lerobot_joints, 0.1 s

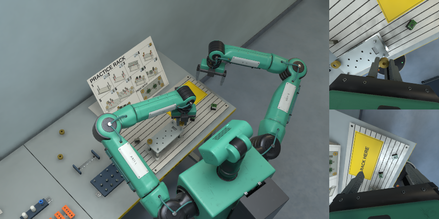R joints 117 61 -98 110 -72 100 -80, 513 -326 193, 0 0 -100, -76 -65 -1, 110. L joints 112 8 -94 107 -69 83 67, 418 -85 138, 0 0 -100, -50 -86 0, 25. Torso joints 541. Base. Camera -268 593 1616, 44 -36 -82, -59 -81 4
{"right_j1.pos": 117.2, "right_j2.pos": 61.1, "right_j3.pos": -98.2, "right_j4.pos": 110.3, "right_j5.pos": -72.4, "right_j6.pos": 99.7, "right_j7.pos": -80.4, "right_grip.pos": 100, "left_j1.pos": 112.3, "left_j2.pos": 7.7, "left_j3.pos": -94.5, "left_j4.pos": 106.8, "left_j5.pos": -69.0, "left_j6.pos": 82.5, "left_j7.pos": 66.6, "left_grip.pos": 23, "t1.pos": 540.8, "forward.pos": 0.0, "left.pos": 0.0, "turn_left.pos": 0.0}

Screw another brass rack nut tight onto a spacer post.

{"right_j1.pos": 117.2, "right_j2.pos": 61.2, "right_j3.pos": -98.2, "right_j4.pos": 110.3, "right_j5.pos": -72.4, "right_j6.pos": 99.7, "right_j7.pos": -80.5, "right_grip.pos": 100, "left_j1.pos": 112.4, "left_j2.pos": 7.7, "left_j3.pos": -94.4, "left_j4.pos": 106.9, "left_j5.pos": -69.0, "left_j6.pos": 82.5, "left_j7.pos": 66.6, "left_grip.pos": 0, "t1.pos": 540.8, "forward.pos": -0.2, "left.pos": -0.2, "turn_left.pos": 0.0}
